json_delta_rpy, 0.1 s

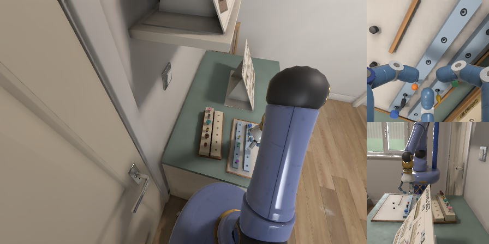R 472 -62 85, 0 1 -100, -3 100 1, 25, tips 0 -21 132, 18 10 132, -18 10 132. Base. Camera 11 171 783, 57 17 -80, 28 -96 0

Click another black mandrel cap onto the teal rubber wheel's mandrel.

{"arm": {"position": {"x": 0.7, "y": -24.1, "z": -6.9}, "rotation": {"roll": -0.1, "pitch": 0.0, "yaw": -0.9}}}
